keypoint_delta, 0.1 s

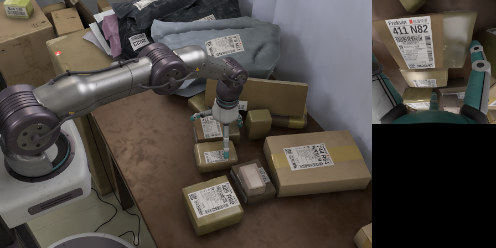R 105 948 789, -5 100 -3, 90 3 -44, 119, tips 0 -94 106, 59 34 123, -81 47 107. Camera 993, 0 75 66, 100 0 0

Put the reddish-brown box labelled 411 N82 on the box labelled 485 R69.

R468500495501500500501499500t500500500i500500500m497502497
